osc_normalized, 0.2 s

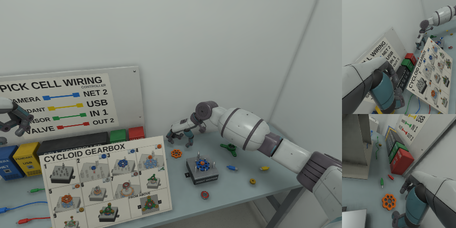R 704 -358 923, 0 0 -100, 69 73 0, 39, tips 22 17 145, 22 99 147, 9 54 93. L 643 217 1228, 0 0 -100, -65 76 0, 8, tips 24 -38 133, 26 -79 136, 9 -54 93. Base. Camera 131 -37 1551, 75 -35 -56, -42 -91 0

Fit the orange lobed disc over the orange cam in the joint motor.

[0.002, 0.048, -0.068, 0.000, 0.000, 0.000, 0.34, 0.000, 0.000, 0.000, 0.000, 0.000, 0.000, 0.000, 0.000, 0.000, 0.000, 0.000, 0.000, 0.000, 0.000, 0.000, 0.86, 0.000, 0.000, 0.000, 0.000, 0.000, 0.000, 0.000, 0.000, 0.000, 0.000, 0.000, 0.000]
